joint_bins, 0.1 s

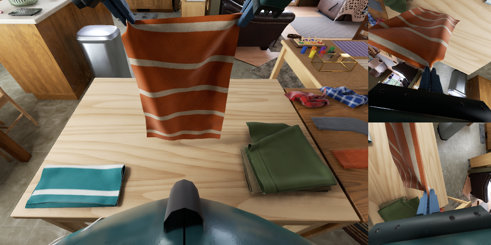R joints 149 28 -136 99 -61 48 -38, 541 -131 1285, 54 17 -82, 84 -2 55, 3. L joints 105 41 -76 98 86 -82 -117, 545 127 1286, 52 -27 -81, 2 95 -30, 4. Torso joints 495. Base. Head 0 48. Camera 108 0 1421, 67 0 -74, 0 -100 0

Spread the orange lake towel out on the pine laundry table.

128 128 128 128 128 128 128 0 128 128 128 128 128 128 128 0 128 128 128 128 128 128
